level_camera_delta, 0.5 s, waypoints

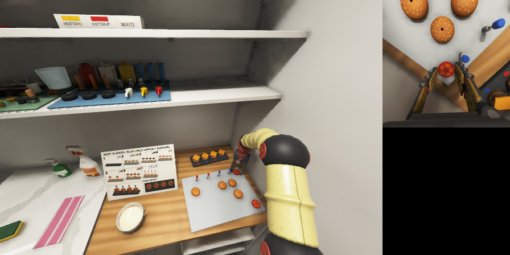R 329 778 576, 0 100 0, -83 0 56, 48. Base. Camera 807, 0 57 82, 100 0 0

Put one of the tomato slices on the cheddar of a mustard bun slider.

R493466510501499500497 B500500500
